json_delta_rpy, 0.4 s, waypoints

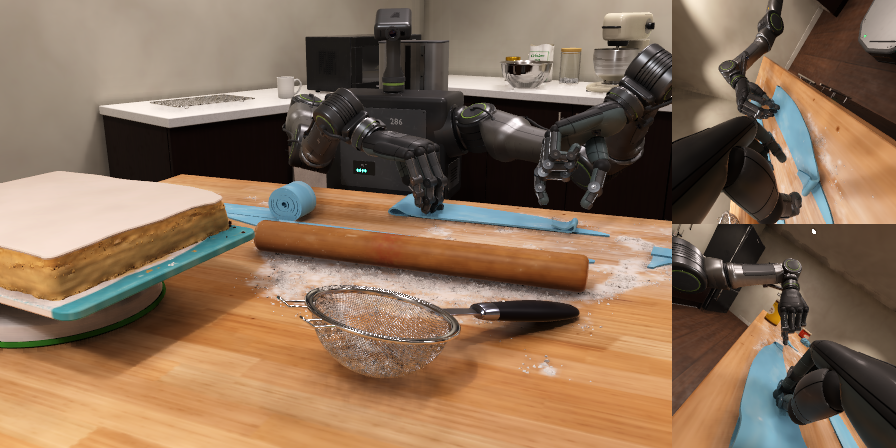R 723 338 931, 7 40 -91, 16 90 41, 0, tips 17 55 146, 25 62 150, 4 59 148, -15 58 145, -33 60 130. L 730 567 965, 54 0 -84, 1 100 0, 30, tips 18 -22 148, 18 -89 149, 8 -51 88, -12 -48 78, -26 -46 71. Camera 1852 698 1251, -86 -42 -29, -44 90 -2

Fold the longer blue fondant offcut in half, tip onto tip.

{"right": {"position": {"x": 0.3, "y": 0.3, "z": -1.6}, "rotation": {"roll": 0.0, "pitch": 0.1, "yaw": 0.0}, "thumb": {"thumb_x": 6.3, "thumb_y": 31.9, "thumb_z": -17.5}, "index": {"index_x": -1.9, "index_y": -25.6, "index_z": -11.5}, "middle": {"middle_x": 1.0, "middle_y": -7.9, "middle_z": -4.8}, "ring": {"ring_x": 0.0, "ring_y": -0.6, "ring_z": -0.1}, "little": {"little_x": 0.3, "little_y": -0.5, "little_z": -0.1}}, "left": {"position": {"x": -0.2, "y": -6.1, "z": -1.7}, "rotation": {"roll": 0.6, "pitch": -0.2, "yaw": 3.5}, "thumb": {"thumb_x": -0.1, "thumb_y": -0.2, "thumb_z": 0.0}, "index": {"index_x": 0.0, "index_y": -0.1, "index_z": 0.0}, "middle": {"middle_x": 0.0, "middle_y": -0.1, "middle_z": -0.6}, "ring": {"ring_x": -0.1, "ring_y": 0.0, "ring_z": 0.1}, "little": {"little_x": 0.7, "little_y": -0.1, "little_z": -0.7}}}
